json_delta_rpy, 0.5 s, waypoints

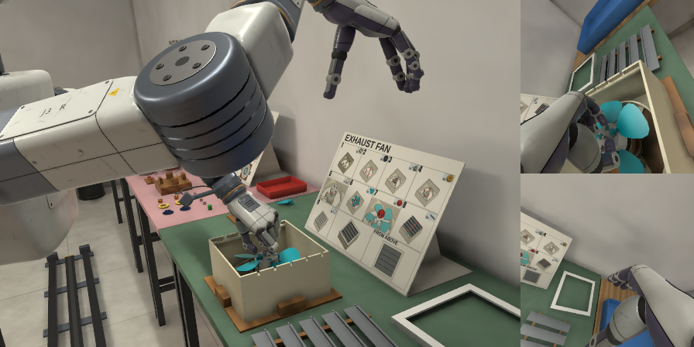R 623 -123 1260, 0 0 -100, 100 0 0, 96, tips 15 -12 123, 21 106 124, 4 106 125, -13 107 122, -28 104 102. L 475 115 889, 17 6 -98, -58 82 -5, 11, tips 17 -27 107, 18 -64 107, 6 -43 74, -10 -40 65, -22 -39 59. Base. Camera 353 -763 1346, 14 95 -29, 98 -17 -8

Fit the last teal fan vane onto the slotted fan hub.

{"right": {"position": {"x": -0.3, "y": 0.0, "z": -0.1}, "thumb": {"thumb_x": -0.1, "thumb_y": 0.0, "thumb_z": 0.0}}, "left": {"position": {"x": -12.1, "y": 11.1, "z": 1.0}, "rotation": {"roll": 1.8, "pitch": 13.1, "yaw": 0.7}, "grip": 0.08, "thumb": {"thumb_x": 0.6, "thumb_y": -4.0, "thumb_z": -1.3}, "index": {"index_x": -0.3, "index_y": 0.0, "index_z": 0.0}, "middle": {"middle_x": 0.1, "middle_y": -0.3, "middle_z": -0.1}, "ring": {"ring_x": 0.0, "ring_y": -0.4, "ring_z": -0.1}, "little": {"little_x": 0.5, "little_y": -0.1, "little_z": -0.4}}, "base": {"forward": -0.1, "left": 0.4, "turn_left": 0.0}}
